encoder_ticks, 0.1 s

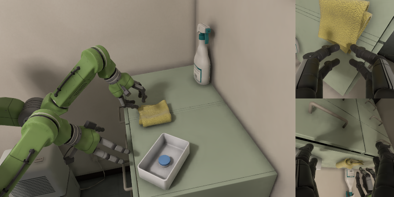R joints -34 -34 70 86 149 99 60, 473 66 0, 53 35 -77, -55 84 0, 126, tips 18 -74 147, 18 74 147, -18 74 147, -18 -74 147. L joints 2 -6 60 75 38 -129 56, 592 247 26, 44 15 -89, -85 -23 -46, 20, tips 19 18 147, 18 -18 146, -18 -18 147, -18 18 147. Torso joints 601. Camera 583 -473 556, 6 80 -59, 98 -15 -11
1660,1662,2847,3022,3744,3176,2733,126,18,-74,147,18,74,147,-18,74,147,-18,-74,147,2067,1984,2733,2901,2483,584,2689,20,19,18,147,18,-18,146,-18,-18,147,-18,18,147,601

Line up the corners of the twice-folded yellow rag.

1660,1662,2847,3022,3744,3176,2733,126,18,-74,147,18,74,147,-18,74,147,-18,-74,147,2080,1943,2703,2983,2457,642,2552,21,19,18,147,18,-19,147,-18,-18,147,-18,19,147,601
